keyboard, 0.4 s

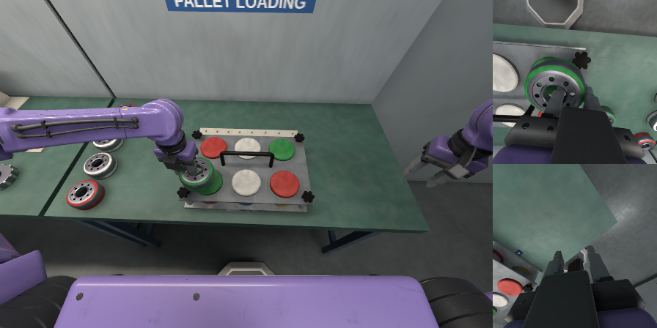R 470 453 251, 0 100 0, 83 0 -56, 48. L -183 498 295, -1 100 -1, -99 -1 15, 39. Base. Head 0 57. Camera 646, 0 84 54, 100 0 0

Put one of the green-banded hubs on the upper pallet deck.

L> d9 f27 w1 e1 x11
